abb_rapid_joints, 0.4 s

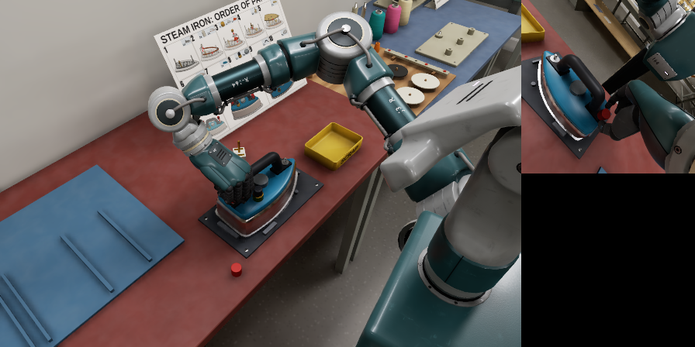R joints 115 27 -114 89 -42 105 47, 443 -87 105, 0 0 -100, -98 -18 0, 15, tips 15 26 124, 15 69 126, 6 43 74, -10 40 65, -21 39 59. Torso joints 554. Base. Camera 113 308 707, 38 -57 -72, -83 -56 0
MoveAbsJ [114.6,26.7,-114.0,89.5,-41.8,105.0,46.5], vmax, fine, tool0;
g_MoveTo 14.9;
Set_thumb [15.1,25.9,123.9];
Set_index [15.3,68.5,125.5];
Set_middle [6.1,43.2,73.6];
Set_ring [-10.1,39.9,65.3];
Set_little [-21.4,39.1,59.1];
Set_torso [554.1];
Set_base [0.0,0.0,0.0];

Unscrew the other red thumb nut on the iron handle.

MoveAbsJ [115.1,30.0,-115.4,89.6,-37.0,99.0,57.9], vmax, fine, tool0;
g_MoveTo 15.2;
Set_thumb [15.4,26.4,124.0];
Set_index [15.2,68.2,125.5];
Set_middle [6.1,43.2,74.2];
Set_ring [-10.2,39.9,65.4];
Set_little [-21.3,39.1,59.1];
Set_torso [555.4];
Set_base [0.1,0.0,0.0];
